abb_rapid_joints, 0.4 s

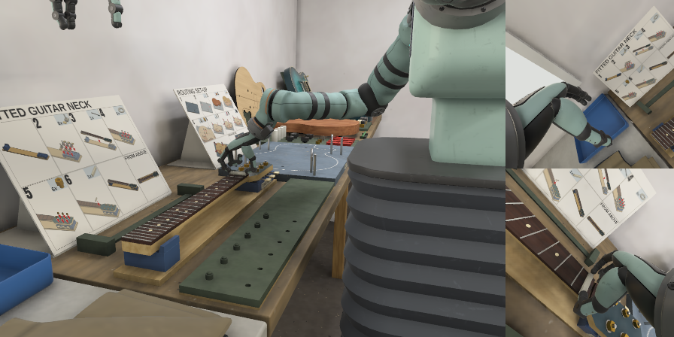R joints 25 43 -42 106 42 -81 76, 463 -204 57, 0 0 -100, 100 1 0, 24, tips 13 14 90, 14 64 91, 6 37 55. L joints 78 75 -54 110 101 -94 82, 501 255 389, 0 0 -100, -100 0 0, 70, tips 12 2 105, 18 -80 105, 3 -81 105. Torso joints 384. Base. Camera 77 774 329, 32 -92 -24, -94 -33 0
T_ROB_R: MoveAbsJ [25.0,42.8,-41.7,106.4,42.2,-81.5,76.4], vmax, fine, tool0;
T_ROB_R: g_MoveTo 23.9;
T_ROB_R: Set_thumb [13.2,14.2,90.4];
T_ROB_R: Set_index [13.8,64.0,91.0];
T_ROB_R: Set_middle [5.6,37.5,54.6];
T_ROB_L: MoveAbsJ [77.6,75.5,-54.2,110.0,101.4,-94.4,81.8], vmax, fine, tool0;
T_ROB_L: g_MoveTo 69.8;
T_ROB_L: Set_thumb [12.2,2.0,104.7];
T_ROB_L: Set_index [17.5,-80.2,105.3];
T_ROB_L: Set_middle [3.4,-80.6,105.4];
Set_torso [384.3];
Set_base [0.0,0.0,0.0];

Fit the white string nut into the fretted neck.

T_ROB_R: MoveAbsJ [25.1,42.4,-41.8,105.6,41.9,-81.3,76.5], vmax, fine, tool0;
T_ROB_R: g_MoveTo 9.1;
T_ROB_R: Set_thumb [13.4,16.2,89.8];
T_ROB_R: Set_index [13.6,61.1,90.3];
T_ROB_R: Set_middle [5.6,37.5,54.5];
T_ROB_L: MoveAbsJ [77.6,75.4,-54.2,109.9,101.3,-94.4,81.7], vmax, fine, tool0;
T_ROB_L: Set_thumb [12.3,2.0,104.8];
T_ROB_L: Set_index [17.5,-80.3,105.3];
T_ROB_L: Set_middle [3.4,-80.8,105.4];
